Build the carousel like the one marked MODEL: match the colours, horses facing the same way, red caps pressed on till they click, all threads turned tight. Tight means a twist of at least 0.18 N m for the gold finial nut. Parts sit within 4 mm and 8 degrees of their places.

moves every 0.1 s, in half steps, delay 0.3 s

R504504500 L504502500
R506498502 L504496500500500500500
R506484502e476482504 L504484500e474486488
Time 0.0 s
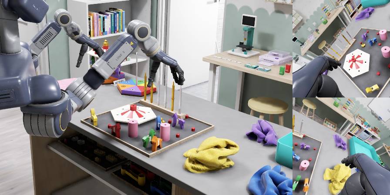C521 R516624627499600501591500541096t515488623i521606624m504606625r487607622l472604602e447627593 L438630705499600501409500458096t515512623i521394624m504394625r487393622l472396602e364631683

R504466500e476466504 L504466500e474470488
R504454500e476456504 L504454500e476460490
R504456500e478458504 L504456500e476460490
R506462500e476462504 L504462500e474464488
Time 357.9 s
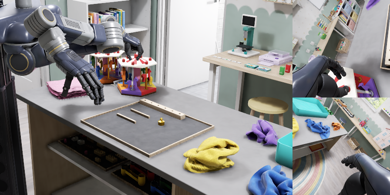C521 R453605537502600500593498463096t515488623i521606624m504606625r487607622l472604602e473579601 L484646795507598520401508494023t515472625i524434626m507434625r491459563l478461559e407649762

L537534408494474502500
L539532408494474500500
L539532406492474500500
L539534408492476500500
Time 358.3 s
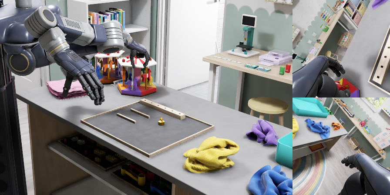C521 R453605537502600500593498463096t515488623i521606624m504606625r487607622l472604602e473579601 L492652774502599516403506475041t515481625i524426626m507425625r491459565l478461560e413655755

L539534408494476500500e522512472
L539534408494474500500e526508474
L539532408494474498500e530506468
L539532406494474498500e534506466
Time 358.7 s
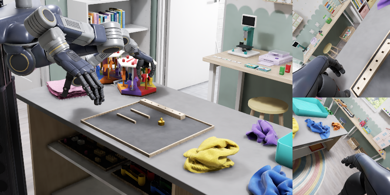C521 R453605537502600500593498463096t515488623i521606624m504606625r487607622l472604602e473579601 L500659753500599512410505456041t515482625i524426626m507425625r490459566l478461560e421659748

L539534406492474500500e536504464
L539534408492476498500e538500460
L539534408494476498500e536498458
L537536408496476498500e537496454
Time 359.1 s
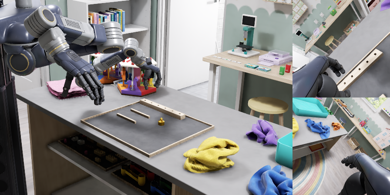C521 R453605537502600500593498463096t515488623i521606624m504606625r487607622l472604602e473579601 L507666732499600507421503439041t515482625i524426626m507425625r490459566l478461560e432658742

L535544420496478498500e526500456
L531552434496482498500e510506464
L520554458496488498500e492512478
L510550480
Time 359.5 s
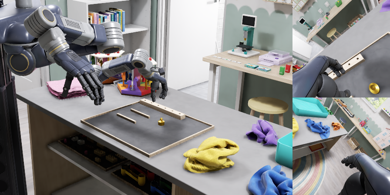C521 R453605537502600500593498463096t515488623i521606624m504606625r487607622l472604602e473579601 L515673712499600503434501425041t515482625i524426626m507425625r490459566l478461560e444656731

L506532494
L504514500500500500500
hold
hold
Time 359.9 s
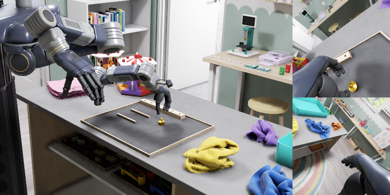C521 R453605536502600500593498463096t515488623i521606624m504606625r487607622l472604602e473579601 L519683702500600500442500419041t515482625i524426626m507425625r490459566l478461560e447656725

L506518498
L506534498
L506544498
L506548498t500494500i500506500m500504500
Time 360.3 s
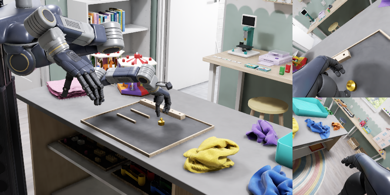C521 R453605536502600500593498463096t515488623i521606624m504606625r487607622l472604602e473579601 L519685702500600500442500419041t515482625i524426626m507425625r490459566l478461560e447656724

L504542498t500493500i500507500m500505500
L504532498i500507500m500505500
Lt500494500i500507500m500505500
L506510500t500494500i500507500m500505500
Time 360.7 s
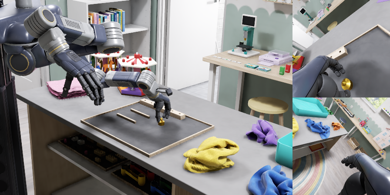C521 R453605536502600500593498463096t515488623i521606624m504606625r487607622l472604602e473579601 L519693701500600500442500419039t515481625i524427626m507426625r490459566l478461560e445658723

L506506500t500494500i500507500m500505500
Lt500499499i499502499m500503500
Lt501494498i499504498m500502499r500500499l501500499e482510514
Lt501488497i499506498m500503498r500500497l501500497e492500526
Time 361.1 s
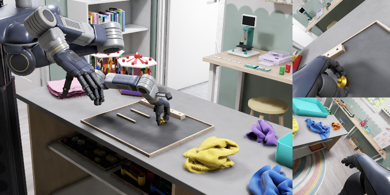C521 R453605536502600500593498463096t515488623i521606624m504606625r487607622l472604602e473579601 L519696701500600500442500419025t515474625i524435626m507432625r490459566l478461560e444659723

Lt502485496i499507498m500504498e500488538
Lr499500497e506480544
Li498508498m499505498r499500497l501500497e507476546
Le509474546
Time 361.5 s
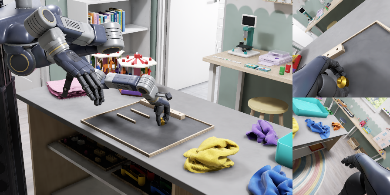C521 R453605536502600500593498463096t515488623i521606624m504606625r487607622l472604602e473579601 L519696701500600500442500419023t515474625i524436626m507434625r491459565l479461559e445658725

Lr500500497e512470544
Lr500499497l500500498e514464544
Le516458542
Lr500499497l500500498e510466534
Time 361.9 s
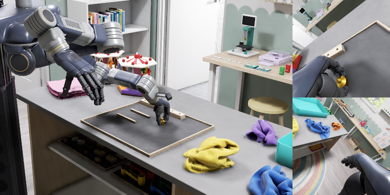C521 R453605536502600500593498463096t515488623i521606624m504606625r487607622l472604602e473579601 L519696701500600500442500419022t515472624i524436626m506434625r490460561l479461555e450651732

hold
hold
L504500500r500499498l500499499
L504482500
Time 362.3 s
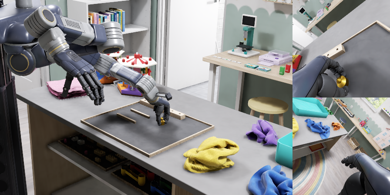C521 R453605536502600500593498463096t515488623i521606624m504606625r487607622l472604602e473579601 L519696701500600500442500419022t515472624i524436626m506434625r490459558l479461553e456642738

L506458502
L504436508500496500500e500478530
L500422516500492500500t501488497r499499500l500499499e502472534
L492428544500484502500e490478542
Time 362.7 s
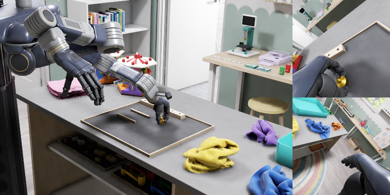C521 R453605536502600500593498463096t515488623i521606624m504606625r487607622l472604602e473579601 L519694701500600500442500419022t515472624i524436626m506434625r490458556l479460552e456641738

L485442572500474502500e475486552
L483456586500468500500e467492554
L481462590500466500500e463494554
L481464592500464502500e463484556
